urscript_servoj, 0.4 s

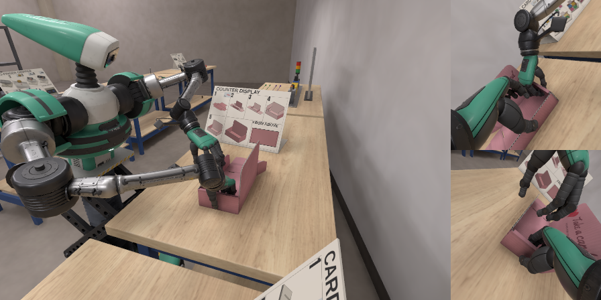R joints 86 36 -83 77 115 -66 -62, 545 -68 23, -1 5 -100, -7 100 5, 5, tips 16 38 123, 21 58 125, 4 58 124, -13 55 122, -28 56 109. L joints 120 37 -112 123 51 -54 78, 485 -4 107, 17 -7 -98, -89 42 -19, 58, tips 15 -6 124, 20 -70 125, 4 -88 125, -13 -88 122, -27 -90 109. Torso joints 225. Base. Camera 771 -630 497, -30 85 -43, 95 32 -1
servoj([1.5016, 0.6272, -1.4429, 1.3400, 2.0000, -1.1536, -1.0802]) # right
rq_move(241) # right
set_thumb([0.016, 0.038, 0.123]) # right
set_index([0.021, 0.058, 0.125]) # right
set_middle([0.004, 0.058, 0.124]) # right
set_ring([-0.013, 0.055, 0.122]) # right
set_little([-0.028, 0.056, 0.109]) # right
servoj([2.1020, 0.6521, -1.9541, 2.1490, 0.8984, -0.9456, 1.3656]) # left
rq_move(101) # left
set_thumb([0.015, -0.006, 0.124]) # left
set_index([0.020, -0.070, 0.125]) # left
set_middle([0.004, -0.088, 0.125]) # left
set_ring([-0.013, -0.088, 0.122]) # left
set_little([-0.027, -0.090, 0.109]) # left
set_torso([0.225])
set_base([0.000, 0.000, 0.0000])

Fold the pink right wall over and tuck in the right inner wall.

servoj([1.4895, 0.7196, -1.4241, 1.3684, 2.0198, -1.1884, -1.1394]) # right
rq_move(255) # right
set_thumb([0.016, 0.049, 0.120]) # right
set_index([0.021, 0.051, 0.123]) # right
set_middle([0.004, 0.056, 0.124]) # right
set_ring([-0.012, 0.053, 0.121]) # right
servoj([2.1845, 0.7843, -1.9974, 1.9835, 1.3738, -0.8719, 0.8101]) # left
rq_move(79) # left
set_index([0.021, -0.087, 0.125]) # left
set_ring([-0.013, -0.089, 0.122]) # left
set_little([-0.028, -0.091, 0.109]) # left
set_base([0.000, 0.000, -0.0004])
